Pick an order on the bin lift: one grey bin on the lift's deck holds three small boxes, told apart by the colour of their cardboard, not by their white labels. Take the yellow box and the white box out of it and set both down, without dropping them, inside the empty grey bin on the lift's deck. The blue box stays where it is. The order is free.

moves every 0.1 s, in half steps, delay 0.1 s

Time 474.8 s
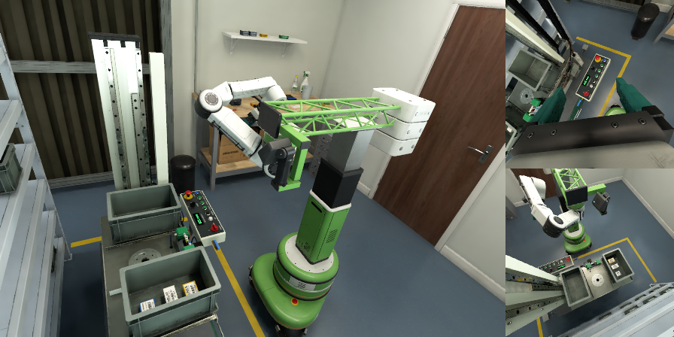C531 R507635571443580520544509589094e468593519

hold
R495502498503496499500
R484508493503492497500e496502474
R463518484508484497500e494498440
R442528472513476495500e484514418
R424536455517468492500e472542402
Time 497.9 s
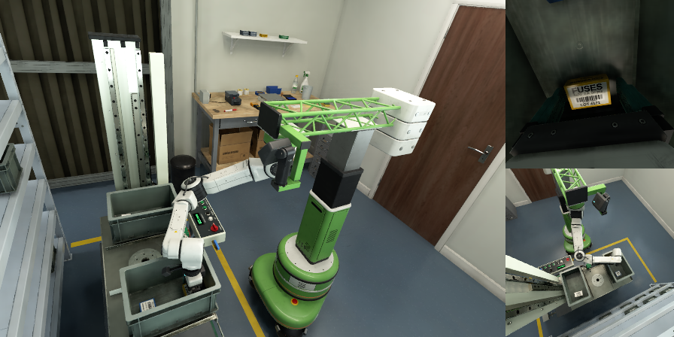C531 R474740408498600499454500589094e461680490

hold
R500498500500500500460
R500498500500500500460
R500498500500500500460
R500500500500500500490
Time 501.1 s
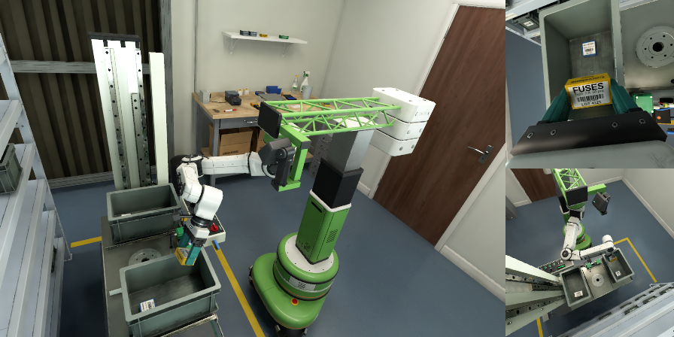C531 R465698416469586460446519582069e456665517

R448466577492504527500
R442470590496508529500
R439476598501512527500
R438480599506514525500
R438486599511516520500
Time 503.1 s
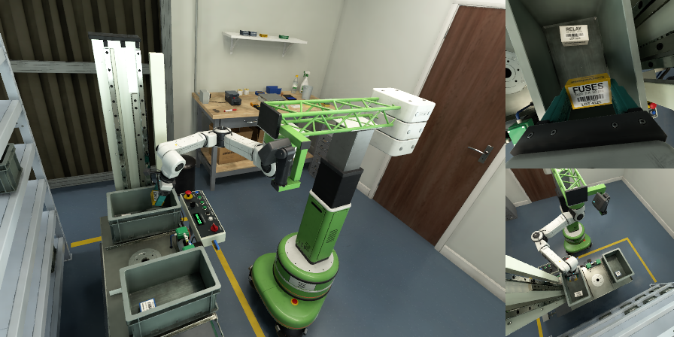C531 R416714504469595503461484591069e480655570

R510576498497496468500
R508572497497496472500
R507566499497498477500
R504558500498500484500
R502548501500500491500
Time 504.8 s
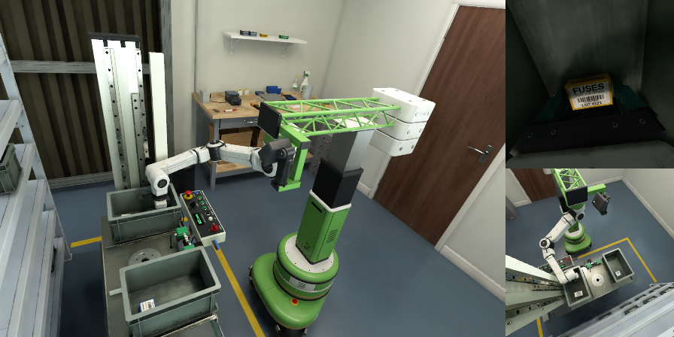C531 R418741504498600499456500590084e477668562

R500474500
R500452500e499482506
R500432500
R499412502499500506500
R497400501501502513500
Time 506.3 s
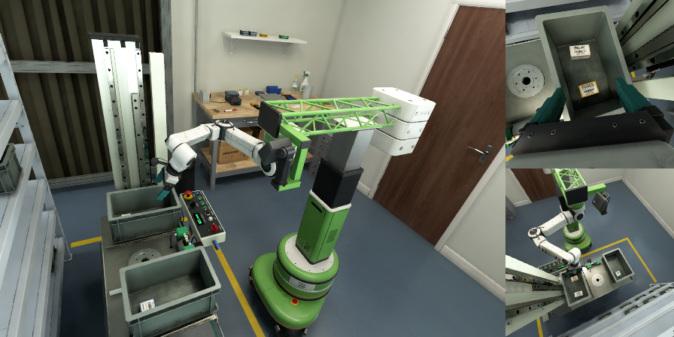C531 R421690497443582504471476593094e482643573

R527474468493502515500
R517486477497500507500
R509494489
R503498497
R500500500500500500500
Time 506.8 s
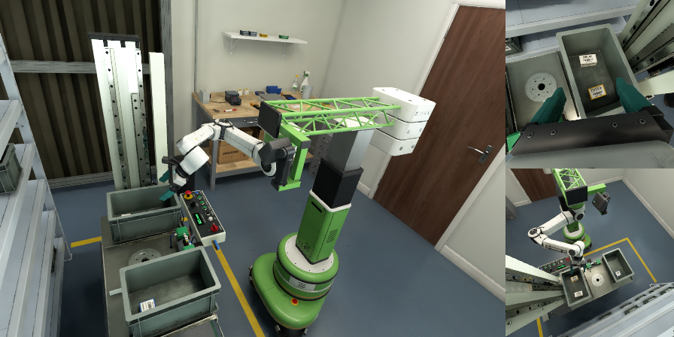C531 R426686491435576501474477594094e481642571

hold
hold
hold
hold
hold
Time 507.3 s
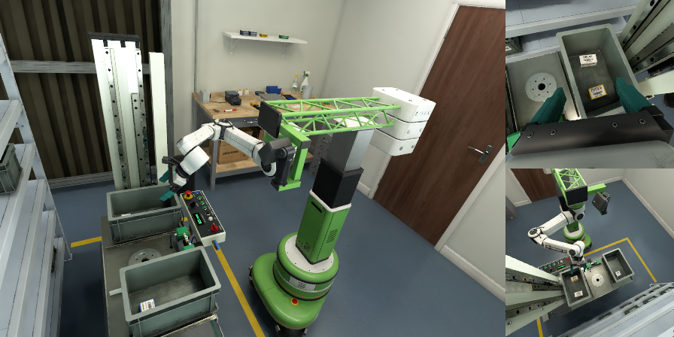C531 R426686491435576501474477594094e481642571

hold
hold
hold
hold
hold
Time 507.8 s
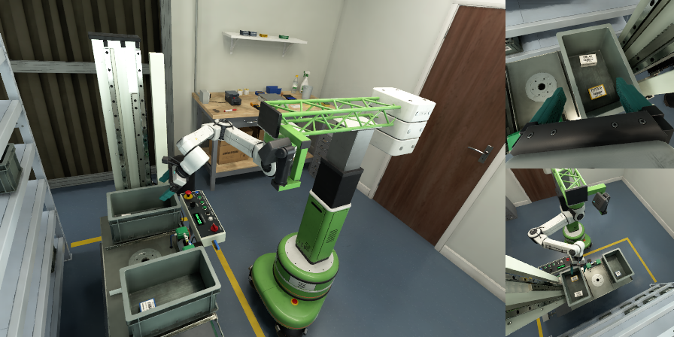C531 R426686491435576501474477594094e481642571

done
